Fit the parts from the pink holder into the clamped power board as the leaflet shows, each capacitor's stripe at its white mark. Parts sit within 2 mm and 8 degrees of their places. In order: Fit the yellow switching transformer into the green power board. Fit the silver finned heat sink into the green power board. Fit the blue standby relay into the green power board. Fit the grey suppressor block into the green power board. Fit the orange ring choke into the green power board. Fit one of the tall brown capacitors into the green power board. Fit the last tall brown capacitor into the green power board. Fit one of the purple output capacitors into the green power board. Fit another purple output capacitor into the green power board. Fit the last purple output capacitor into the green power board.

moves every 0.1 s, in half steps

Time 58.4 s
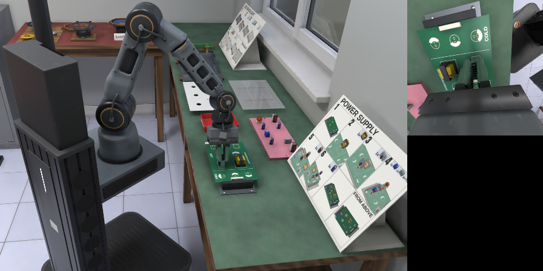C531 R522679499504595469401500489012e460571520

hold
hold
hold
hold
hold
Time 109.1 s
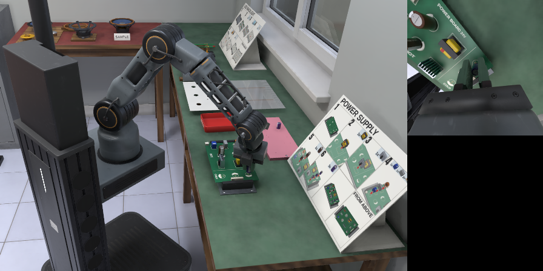C531 R544679490512595529591501459014e475581504

hold
hold
R501504502
R501508502
R501510502
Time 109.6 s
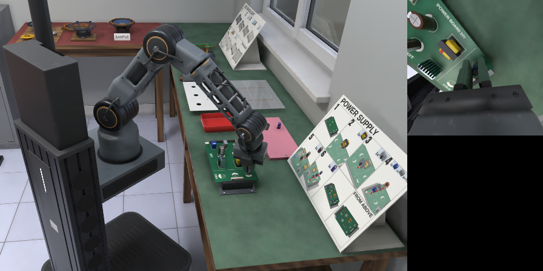C531 R544680490512595529591501459014e476581504

R500510500
R500510500
R500510500
R500506500
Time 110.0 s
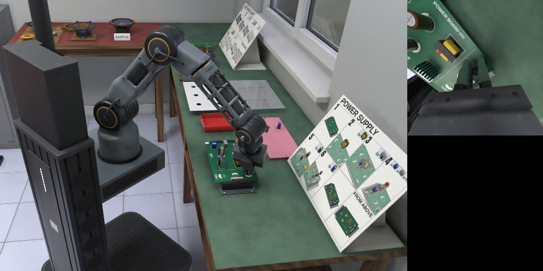C531 R544682490512595529591501459014e477582504

hold
R500502500
hold
R500502500500500500515
R500502500500500500509
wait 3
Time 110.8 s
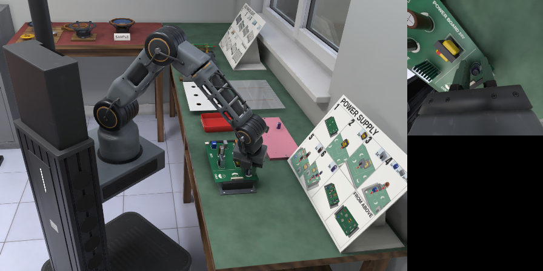C531 R544682490512595529591501459025e477582504

hold
hold
hold
R500490500
R501480502
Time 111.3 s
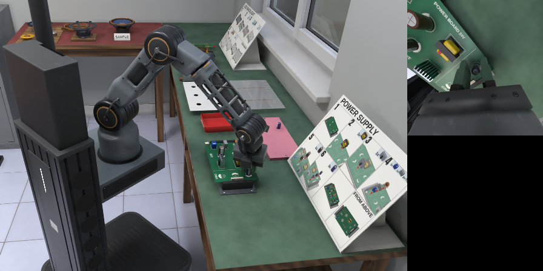C531 R544681490513595529591500459023e477582504

R505466509500502500500
R509456520500504500500
R521458541500508500500
R532470567500512500500
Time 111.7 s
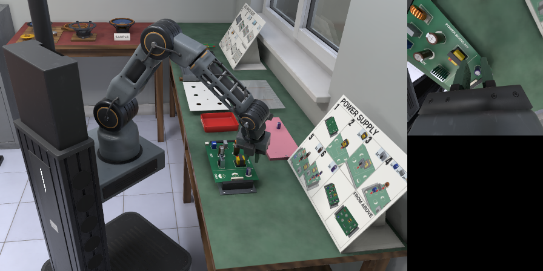C531 R548672497514595528589500455023e474579507

R544486588502516499500
R551496601502518499505
R555500606502518499500
R553500608502518499500
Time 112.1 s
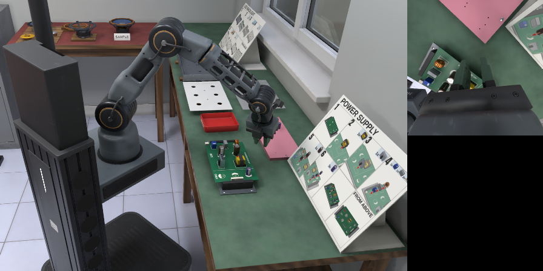C531 R560671518518595527583500444023e477580515

R553500608502520499500
R555500608502520499500
R555500608502520499500
R555500608501520497500
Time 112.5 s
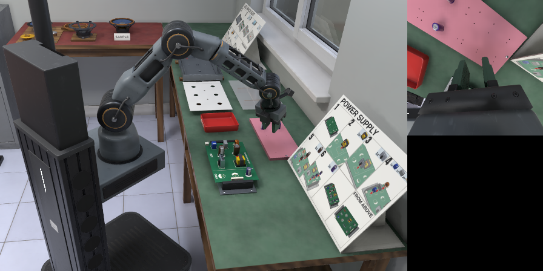C531 R572671542522595524573501432028e484585525

R555500606501518497500
R555500606502518499500
R550504599502518499500
R543510586501516497500
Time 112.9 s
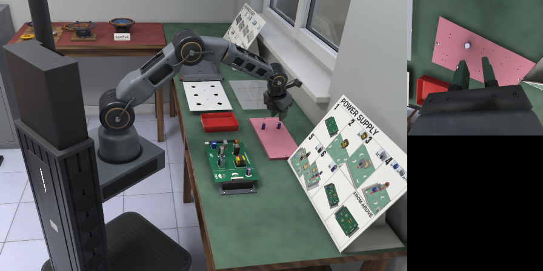C531 R584672564525594522563501423028e492594535

R534524564501512497500
R523536541502508499500
R514534521
R505524507
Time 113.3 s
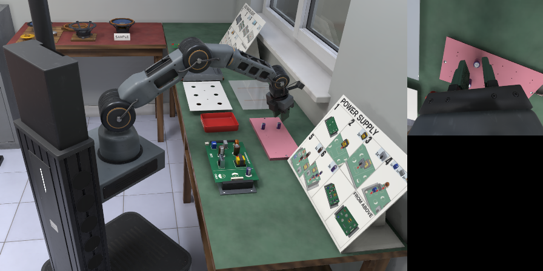C531 R588678572527594521559501419028e497602540

R500512500
hold
hold
R499510498
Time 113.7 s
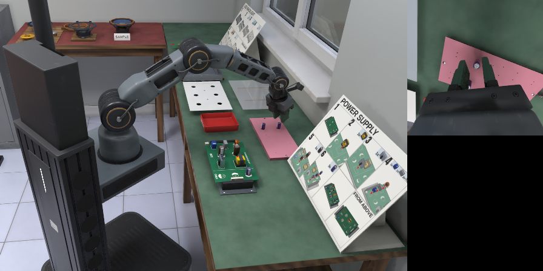C531 R588679572527594521559501420028e498603541

R499520498
R501528497499502498500
R502528499
R500524500
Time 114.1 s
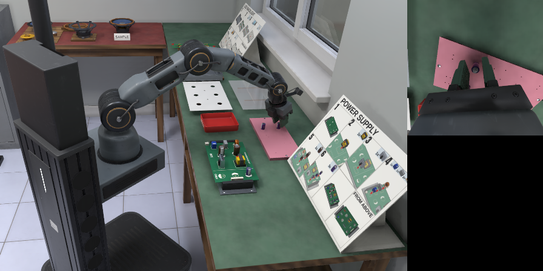C531 R588685571528594520559500419028e499604541

R500516500
hold
R500502500
R500500500500500500472
hold
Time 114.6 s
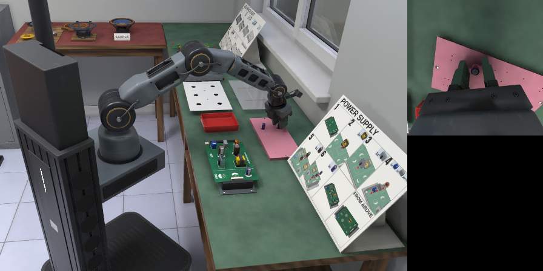C531 R588687571528594520559500419028e499605541

hold
hold
hold
hold
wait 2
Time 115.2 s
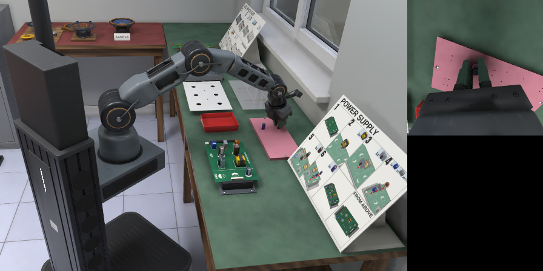C531 R588687571528594520559500419014e499605541

R500490500
R500476500
R496456495500502500500
R491440486500506500500
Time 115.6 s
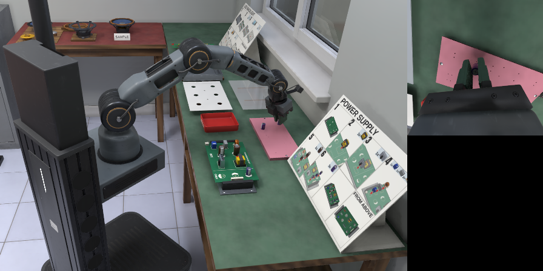C531 R588680571528594520558500418014e498603540

R479432465498518501500
R467438442499530503500
R452454417500542500500
R440474398500552500500
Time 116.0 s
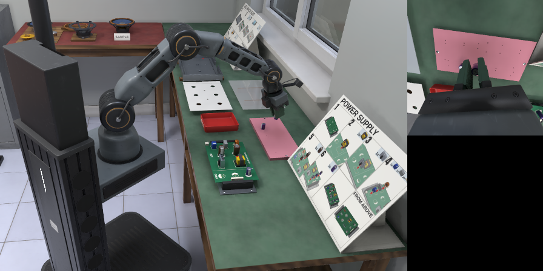C531 R579668556533594512535500406014e488589535

R435488389500558500500
R434498386498560501500
R433502384498560501500
R431502384500560500500
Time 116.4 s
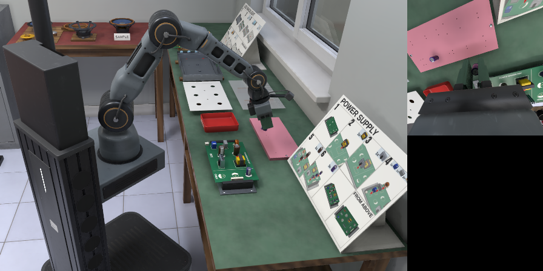C531 R564667532535594497491500400014e474578527

R432502386500560500500
R431502384499560503500
R431502384499560503500
R432502386498560501500
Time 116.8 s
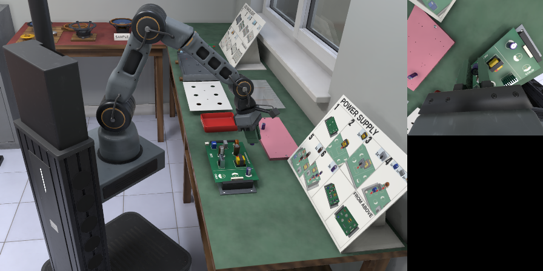C531 R548667507530594483449500414014e464573521

R433504390498558501500
R438512397498554501500
R450530418498542501500
R464546441498530501500
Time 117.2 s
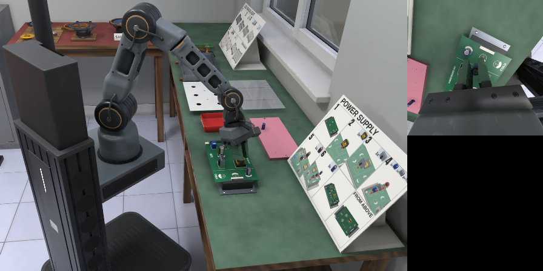C531 R535671488522594473422500437014e459571517

R482548468499518503500
R493538487
R497522497
R500508500
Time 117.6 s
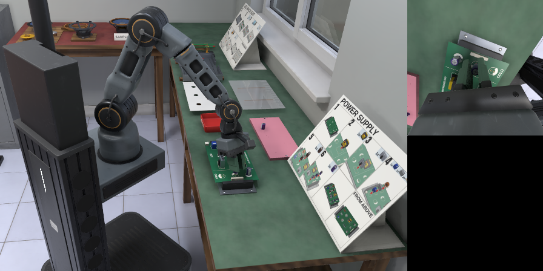C531 R533678485519594471419499441014e464573515

hold
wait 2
R500502500
R501506502502500499500
R501510502
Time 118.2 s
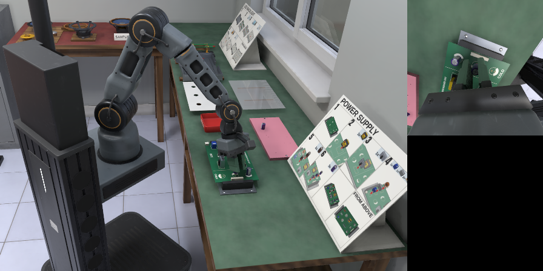C531 R534679485520594472419499441014e464573515

R501512502
R501512502
R500510500
R500508500
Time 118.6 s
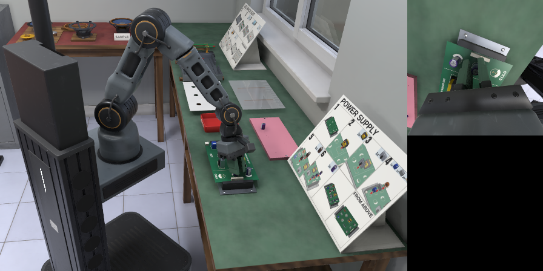C531 R534681486520594472419500441014e466574515

hold
hold
R500500500
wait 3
R500500500500500500514
R500500500500500500509
hold
